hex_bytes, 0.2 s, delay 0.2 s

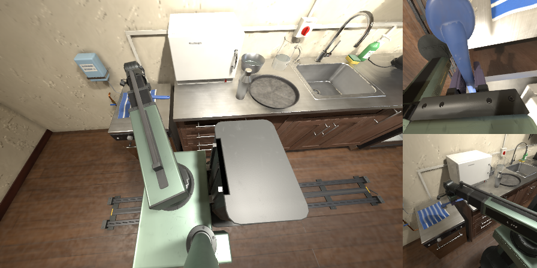R -334 578 613, 0 100 0, -7 0 100, 18. Base. Camera 1579, 0 85 52, 100 0 0

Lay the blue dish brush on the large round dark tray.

800800800800800800FFF4E67EF800
